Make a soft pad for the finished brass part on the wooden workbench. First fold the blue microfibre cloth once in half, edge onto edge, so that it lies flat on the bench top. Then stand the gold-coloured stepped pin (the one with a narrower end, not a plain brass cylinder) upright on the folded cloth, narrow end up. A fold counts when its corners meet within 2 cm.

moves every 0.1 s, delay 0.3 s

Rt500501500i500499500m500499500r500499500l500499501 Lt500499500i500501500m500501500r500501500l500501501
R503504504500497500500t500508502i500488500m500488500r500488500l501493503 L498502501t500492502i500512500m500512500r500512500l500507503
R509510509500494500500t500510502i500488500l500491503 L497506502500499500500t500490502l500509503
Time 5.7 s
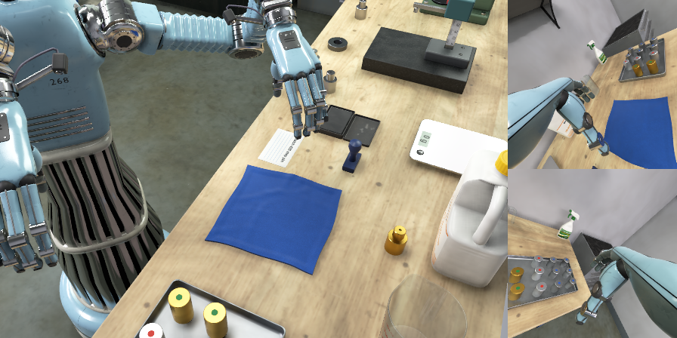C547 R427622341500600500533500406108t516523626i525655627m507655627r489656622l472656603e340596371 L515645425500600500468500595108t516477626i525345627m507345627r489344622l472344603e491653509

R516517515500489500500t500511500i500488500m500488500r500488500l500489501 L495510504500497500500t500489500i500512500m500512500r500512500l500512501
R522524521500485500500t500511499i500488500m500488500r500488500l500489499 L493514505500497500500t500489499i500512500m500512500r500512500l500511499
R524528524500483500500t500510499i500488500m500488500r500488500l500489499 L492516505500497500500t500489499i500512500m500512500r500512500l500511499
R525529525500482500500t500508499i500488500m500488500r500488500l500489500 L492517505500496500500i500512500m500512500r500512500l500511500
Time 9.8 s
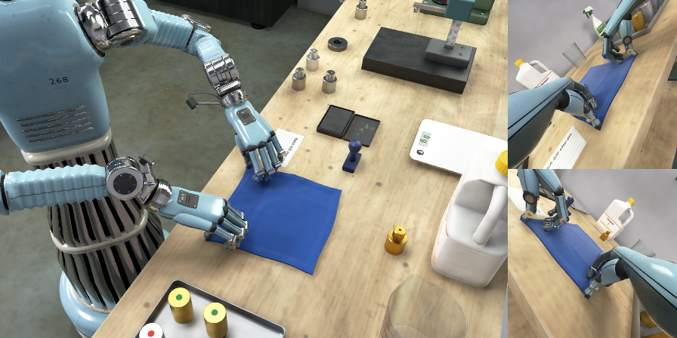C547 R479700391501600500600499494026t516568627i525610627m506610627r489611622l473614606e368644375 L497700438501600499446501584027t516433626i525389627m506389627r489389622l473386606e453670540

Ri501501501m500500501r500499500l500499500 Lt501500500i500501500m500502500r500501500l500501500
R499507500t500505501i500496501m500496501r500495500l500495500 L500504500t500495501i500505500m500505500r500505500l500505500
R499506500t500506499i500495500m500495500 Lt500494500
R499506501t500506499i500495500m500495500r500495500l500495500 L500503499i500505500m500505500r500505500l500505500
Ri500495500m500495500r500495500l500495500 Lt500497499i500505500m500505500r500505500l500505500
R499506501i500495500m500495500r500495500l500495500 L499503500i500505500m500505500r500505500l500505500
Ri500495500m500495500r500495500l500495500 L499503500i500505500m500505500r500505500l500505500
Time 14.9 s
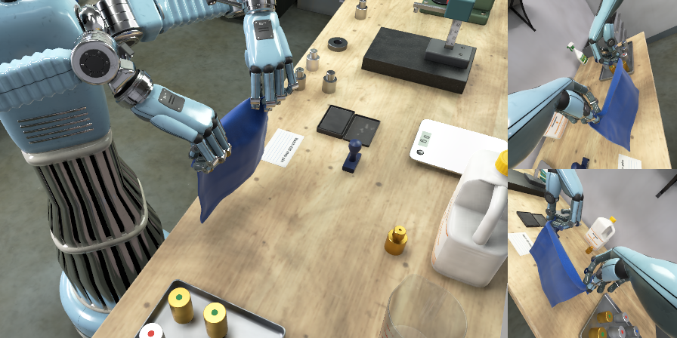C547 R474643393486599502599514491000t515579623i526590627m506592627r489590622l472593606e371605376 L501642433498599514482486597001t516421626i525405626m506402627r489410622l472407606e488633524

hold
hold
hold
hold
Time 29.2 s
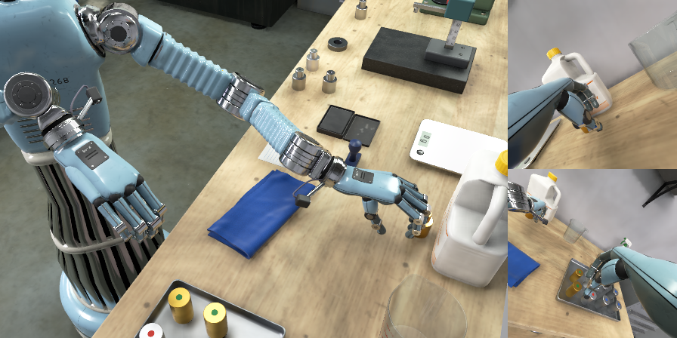C547 R449651364500600500579500439030t516566627i525612627m506613627r489613622l473616606e345611367 L568687386527594481408531522045t516441629i526381628m507378628r489378623l472377608e489671472

L507500510491483502500
L508501510490483502500t500501499
L509500510490484502500
L509501510491484503500
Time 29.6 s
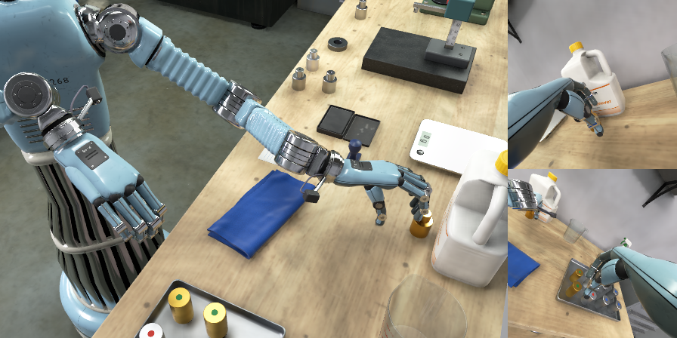C547 R449651364500600500579500439030t516566627i525612627m506613627r489613622l473616606e345611367 L570683389529592473404529494055t516447628i525375628m507375628r489374622l473371606e487673466

L508501509491484503500
L508501509491484502500
L508501510491484502500
L508501510490484502500
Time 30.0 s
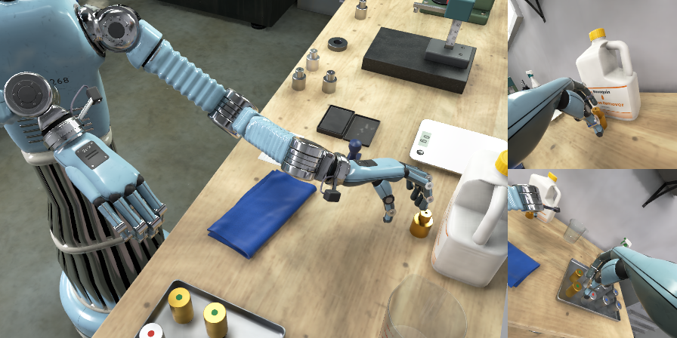C547 R449651364500600500579500439030t516566627i525612627m506613627r489613622l473616606e345611367 L574683393533589467408521466056t516447628i525375628m507375628r489374622l473371606e485674459

L507501509491484502500
L507500508492485502500
L506500507493489502500
L504500505495492501500
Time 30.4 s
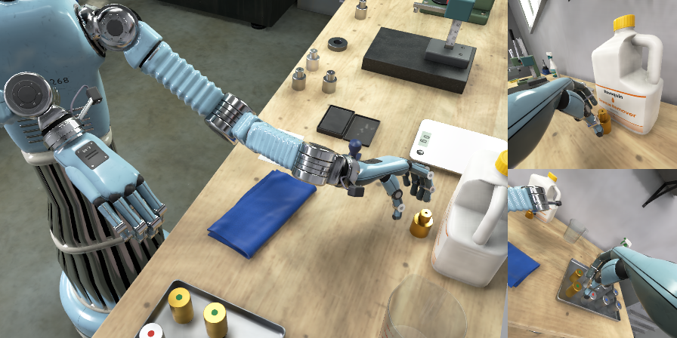C547 R449651364500600500579500439030t516566627i525612627m506613627r489613622l473616606e345611367 L578684397539584463419512442056t516447628i525375628m507375628r489374622l473371606e484671451

hold
hold
L499500500500500500500
hold
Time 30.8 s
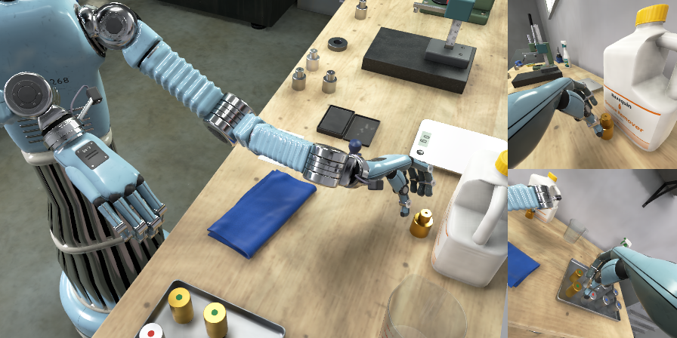C547 R449651364500600500579500439030t516566627i525612627m506613627r489613622l473616606e345611367 L581684400543582461429504430056t516447628i525375628m507375628r489374622l473371606e484667445

L500501500
L503507497
L506514494
L507518493
L507518493
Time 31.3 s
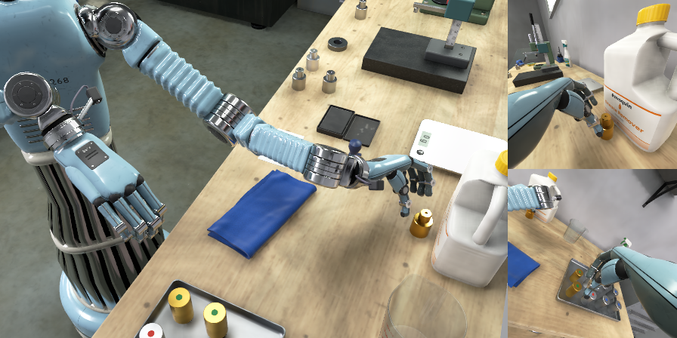C547 R449651364500600500579500439030t516566627i525612627m506613627r489613622l473616606e345611367 L580684400543582461429504429056t516447628i525375628m507375628r489374622l473371606e484667445

L507516494
L506515495
L503509497
hold
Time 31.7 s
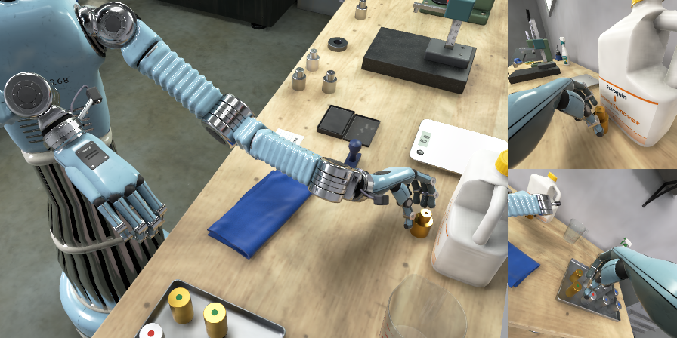C547 R449651364500600500579500439030t516566627i525612627m506613627r489613622l473616606e345611367 L584692397542582461429504430056t516447628i525375628m507375628r489374622l473371606e483664441

hold
hold
hold
L500499500t500495500i500505500m500505500r500505500l500505500
hold
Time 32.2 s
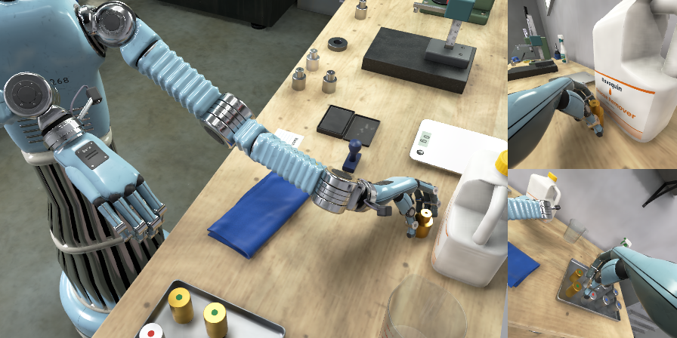C547 R449651364500600500579500439030t516566627i525612627m506613627r489613622l473616606e345611367 L585696396543582461429504430056t516447628i525375628m507375628r489374622l473371606e483662438

Li500505500m500505500r500505500l500505500
Lt500496500i500505500m500505500r500505500l500505500
Li500505500m500505500r500505500l500505500
Lt500497499i500505499m500505499r500505500l500505500
Lt500497499i500500499m500500499r500505500l500505500
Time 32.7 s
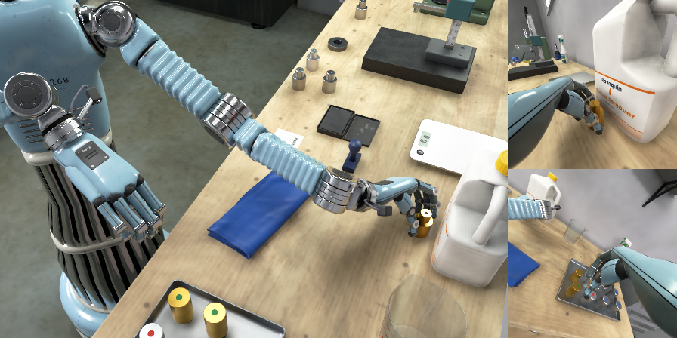C547 R449651364500600500579500439030t516566627i525612627m506613627r489613622l473616606e345611367 L585696395543582461429504430046t516443628i525380628m506380628r489379622l473377606e483661438

Lt500501500r500505500l500505500
Lt500495500i499505500m500503500r500504500
Lt501487499i499512499m500507499
Lt501480497i498515498m500508499
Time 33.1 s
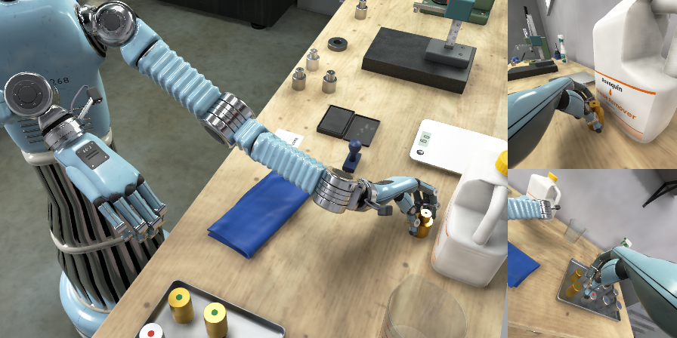C547 R449651364500600500579500439030t516566627i525612627m506613627r489613622l473616606e345611367 L586696396543582461429504429040t516439627i525383627m506383627r489386622l472383606e483661438

hold
Lt501482497i498516498m500509499r500503500l500503500
Lt502483497i499517497m500510498
Lt502486497i499516497m500509498
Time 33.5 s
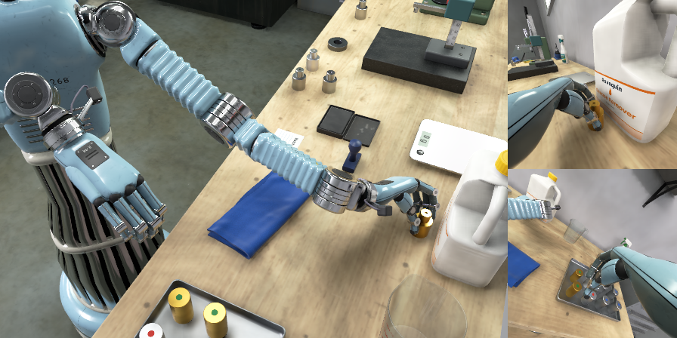C547 R449651364500600500579500439030t516566627i525612627m506613627r489613622l473616606e345611367 L585696396543582462429504429034t516435627i525384627m507385627r489388623l472386606e483661438

Lt502485497m500510498
Lt502484497i498517497
L497496502499502501500
L492487505499505501500
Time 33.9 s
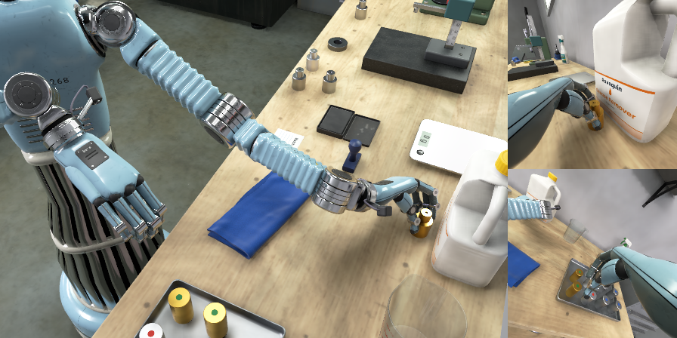C547 R449651364500600500579500439030t516566627i525612627m506613627r489613622l473616606e345611367 L585696396543582462429504429034t515434627i526384628m507385627r489391623l472388606e483661438

L486476509500510500500t502488498i498514497m499508498e503525535
L480465513500514499500
L476458515499517499500t502486498i498516497m500509498
L475457515499518499500t502484497i499517496
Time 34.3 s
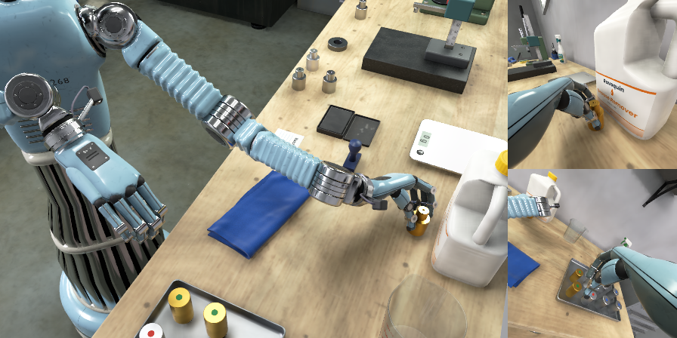C547 R450651364500600500579500439030t516566627i525612627m506613627r489613622l473616606e345611367 L583693397539582459425503433033t515434627i525384628m507385627r489391623l472389606e483666442

L474461514500518500500
L472467513500518500500m500509498
L470473511500518499500e502504534
L469481508500518499500e499505533
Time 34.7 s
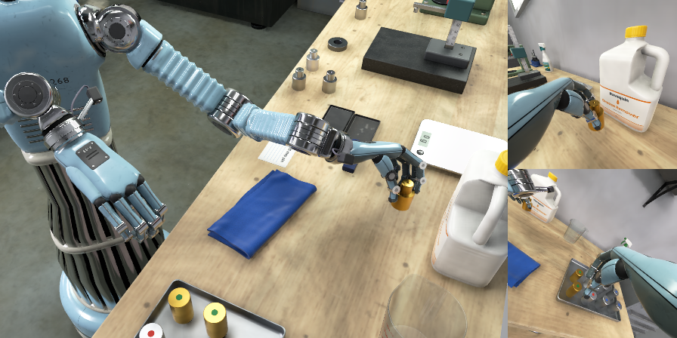C547 R450651364500600500579500439030t516566627i525612627m506613627r489613622l473616606e345611367 L572677402529582450411503454033t515434627i525384628m507385627r489391623l472389606e484675461

L467488506500518500500e496507530
L465495505500518500500e493509528
L465498504500518500500e490509528
L465499503500518500500e490507527
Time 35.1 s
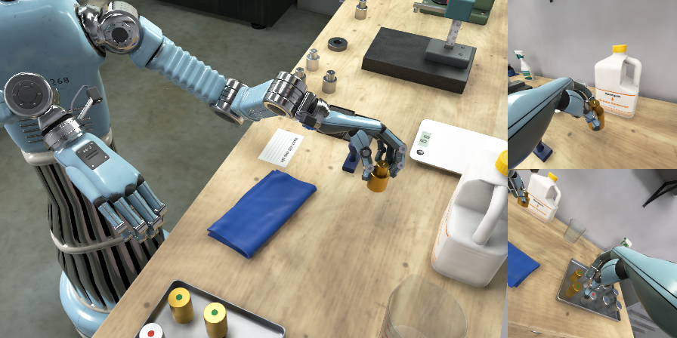C547 R449651364500600500579500439030t516566627i525612627m506613627r489613622l473616606e345611367 L558669406514582444402503480033t515434627i526384628m507385627r489391623l472389606e484678476

L465498503499518500500e490506526
L464499503499518500500
L464499502500519500500t504484498
L464499502500519500500
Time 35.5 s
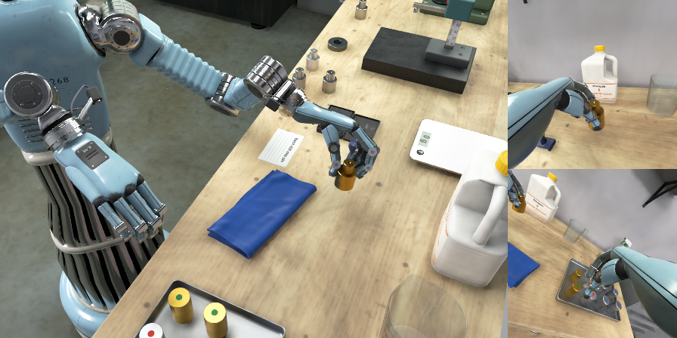C547 R449651364500600500579500439030t516566627i525612627m506613627r489613622l473616606e345611367 L542669408499582443400503507033t515434627i526384628m507385627r489391623l472389606e480682488

L465499503499518500500
L465499503499518500500
L464501502500518500500
L464502502500518500500
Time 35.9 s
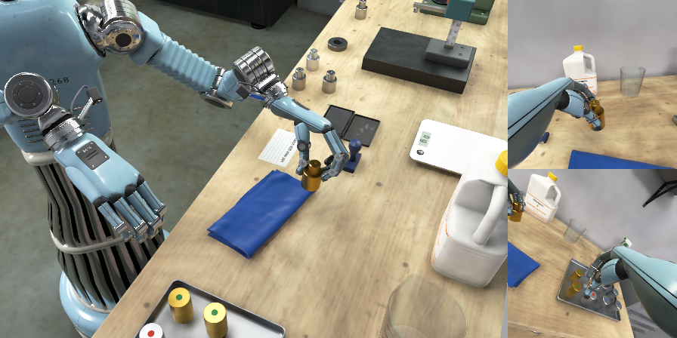C547 R449651364500600500579500439030t516566627i525612627m506613627r489613622l473616606e345611367 L525670408483582446406503534032t517434627i526384628m507386627r489391623l472389606e475684498

L468509502499517501500
L473520501499514501500
L481528501499510500500
L489531501500505500500
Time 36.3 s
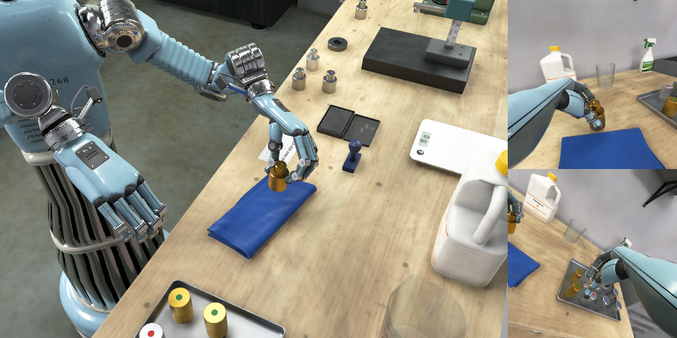C547 R449651364500600500579500439030t516566627i525612627m506613627r489613622l473616606e345611367 L509672410469582452419503558032t517434628i526384627m507386627r489391623l472389606e470685507

L495529501500502501500
L499524500
L500515501
L499505501
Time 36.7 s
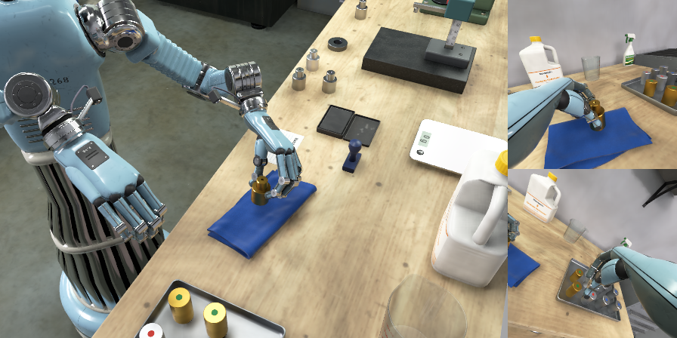C547 R449651364500600500579500439030t516566627i525612627m506613627r489613622l473616606e345611367 L502686410463582456427503568032t517434628i526385627m507387627r489391623l472389606e461689512

hold
hold
hold
hold
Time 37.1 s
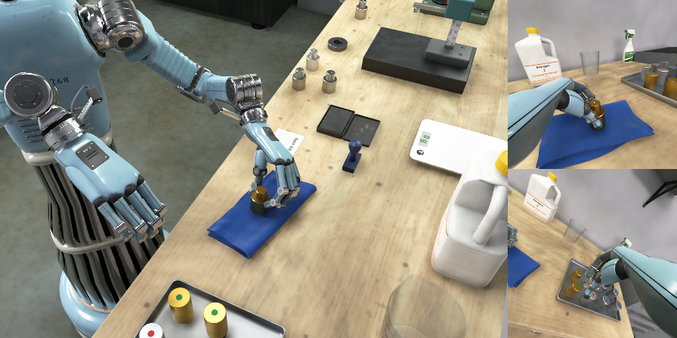C547 R449651364500600500579500439030t516566627i525612627m506613627r489613622l473616606e345611367 L502692410463582456427503568033t517435628i526384627m507387627r489391623l472389606e456691513

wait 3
L500501500
L500504500
L499504501
L499503501t501483497
L499504501
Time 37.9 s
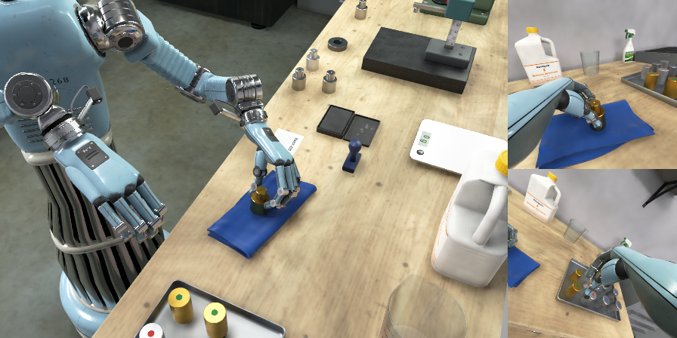C547 R449651364500600500579500439030t516566627i525612627m506613627r489613622l473616606e345611367 L502692410463582456427503568033t517435628i526384627m507387627r489391623l472389606e456691513

L500505501
L500506500
L500497500
hold
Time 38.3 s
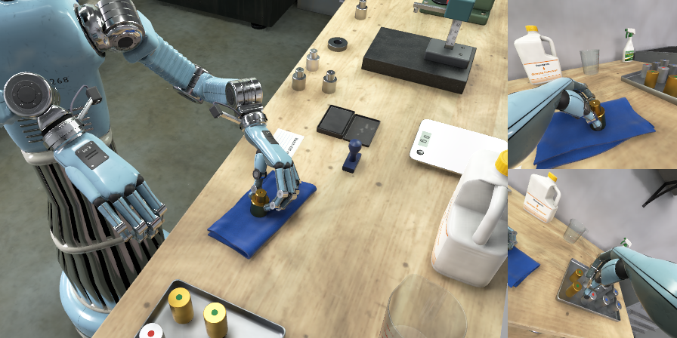C547 R449651364500600500579500439030t516566627i525612627m506613627r489613622l473616606e345611367 L502694410463582456427503568032t516434628i526385627m507387627r489391623l472389606e455692514

L500499500
hold
hold
hold
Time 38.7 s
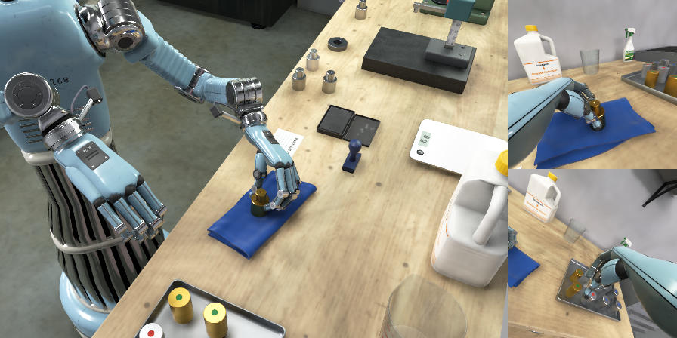C547 R449651364500600500579500439030t516566627i525612627m506613627r489613622l473616606e345611367 L502694410462582456427503568032t516435628i526385627m506387627r489391623l472389606e455691514

L499500500t501492499i498508499m500504499
Lt500499500i500500501m500500501
L500500500t500502499i500498500m500498500r500498500l500498500
Lt500504499i500496500m500496500r500495500l500495500
L500500501t500512500i500491499m500489499r500486500l500486500
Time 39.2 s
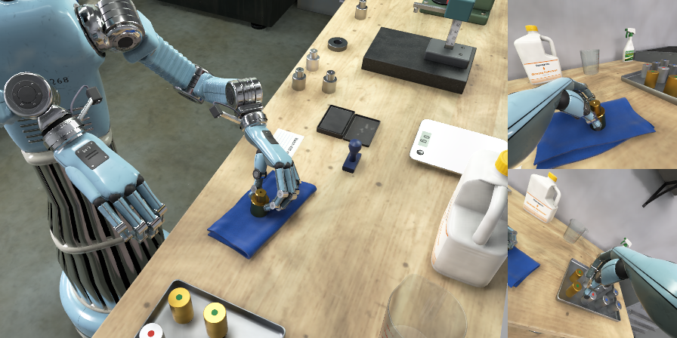C547 R449651364500600500579500439030t516566627i525612627m506613627r489613622l473616606e345611367 L501694410463582456427503568033t515435628i526384627m506386627r489391623l472389606e455692514

Lt501514501i499487500m500488500r500485500l501487500
Lt501510501i499493500r500487500
Ll500493500
Li500502500
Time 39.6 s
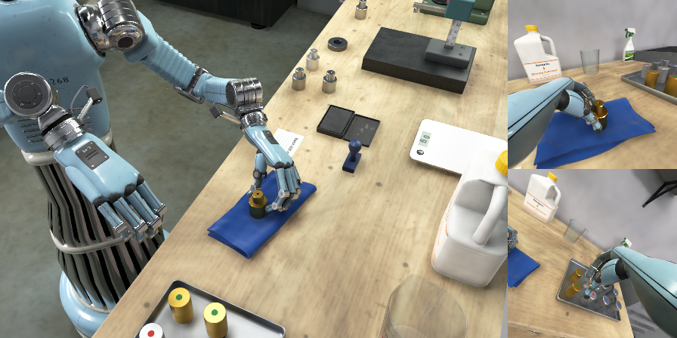C547 R449651364500600500579500439030t516566627i525612627m506613627r489613622l473616606e345611367 L502694410463582456427503568049t515443627i526377627m507379627r489382623l472379606e455692514

Lt500499500
hold
hold
hold
hold
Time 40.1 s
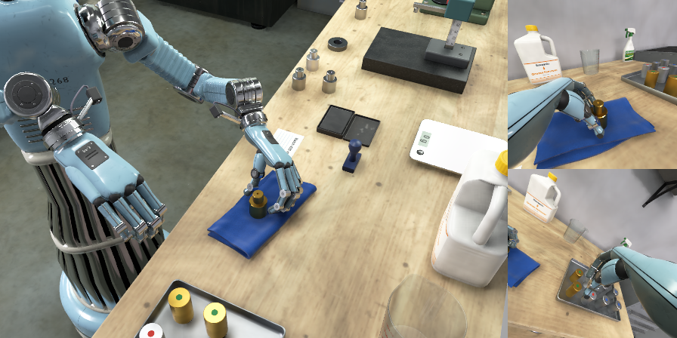C547 R449651364500600500579500439030t516566627i525612627m506613627r489613622l473616606e345611367 L502694410463582456427503568060t516449628i525373628m507373627r489373623l473369606e455692514

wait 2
L501494501
L502484503
L504475505
L506470507
L509465510
L513462513
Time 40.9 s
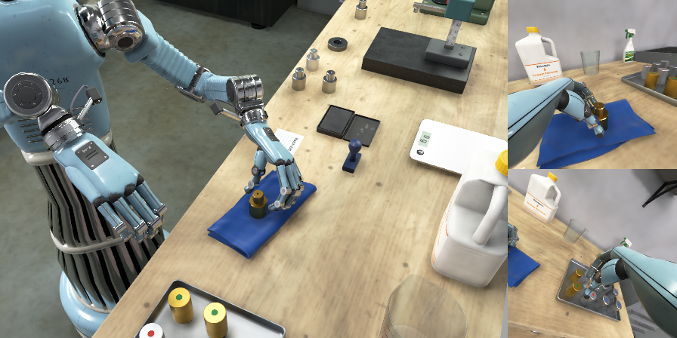C547 R449651364500600500579500439030t516566627i525612627m506613627r489613622l473616606e345611367 L502691411463582456427503568060t516449628i525373628m507373627r489373623l473369606e457690514

L516461516
L517462519
L515467517
L511475512
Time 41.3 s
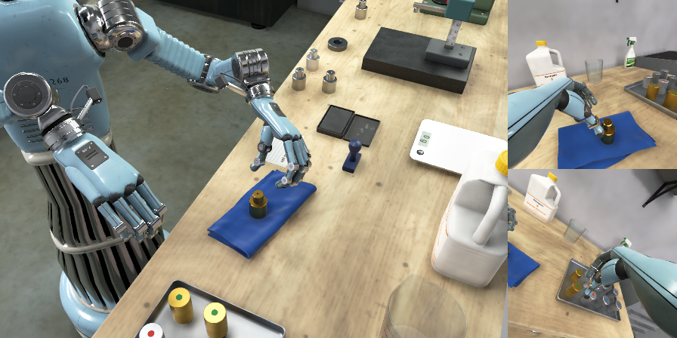C547 R449651364500600500579500439030t516566627i525612627m506613627r489613622l473616606e345611367 L506676415463582456427503568060t516449628i525373628m507373627r489373623l473369606e466684516

L507485507
hold
L500499501
hold
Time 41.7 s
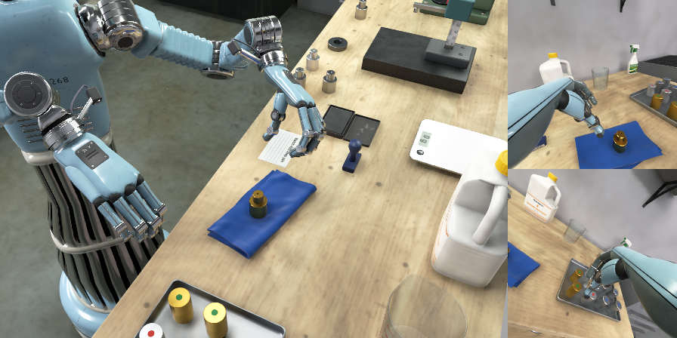C547 R449651364500600500579500439030t516566627i525612627m506613627r489613622l473616606e345611367 L513662422462582456427503568060t516449628i525373628m507373627r489373623l473369606e473675518

hold
hold
hold
L500500500
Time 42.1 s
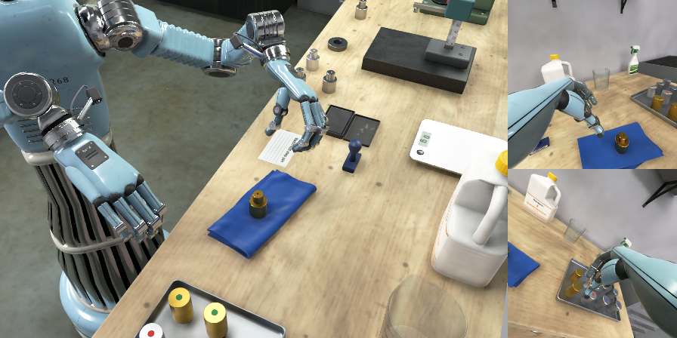C547 R449651364500600500579500439030t516566627i525612627m506613627r489613622l473616606e345611367 L513660423462582456427503568060t516449628i525373628m507373627r489373623l473369606e474674518

hold
hold
L499500500
hold
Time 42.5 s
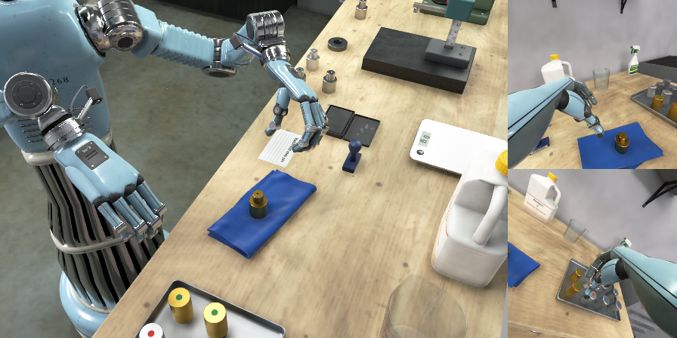C547 R449651364500600500579500439030t516566627i525612627m506613627r489613622l473616606e345611367 L514660423463582456427503568060t516449628i525373628m507373627r489373623l473369606e474674518

hold
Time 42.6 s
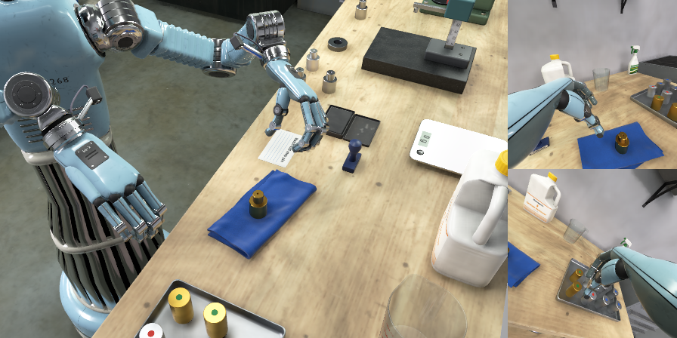C547 R449651364500600500579500439030t516566627i525612627m506613627r489613622l473616606e345611367 L514660423463582456427503568060t516449628i525373628m507373627r489373623l473369606e474674518

L500500500
done
